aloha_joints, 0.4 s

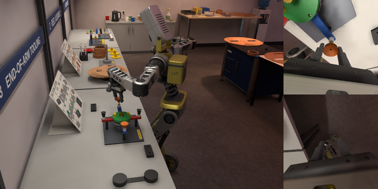R joints 84 121 -75 128 -81 96 60, 199 -470 185, 0 0 -100, -80 -60 0, 42. L joints 82 97 -82 138 -78 85 -70, 251 306 139, -7 -20 -98, 94 -35 0, 41. Torso joints 388. Base. Camera -325 1650 877, 27 -86 -43, -95 -31 2
[1.430, 1.687, -1.432, 2.400, -1.360, 1.486, -1.227, 0.37, 1.467, 2.119, -1.307, 2.231, -1.421, 1.675, 1.052, 0.38, 0.388, 0.000, 0.000, 0.000]

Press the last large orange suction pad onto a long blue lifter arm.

[1.426, 1.690, -1.434, 2.405, -1.365, 1.480, -1.225, 0.28, 1.467, 2.119, -1.307, 2.231, -1.421, 1.675, 1.052, 0.38, 0.388, 0.000, 0.000, 0.000]
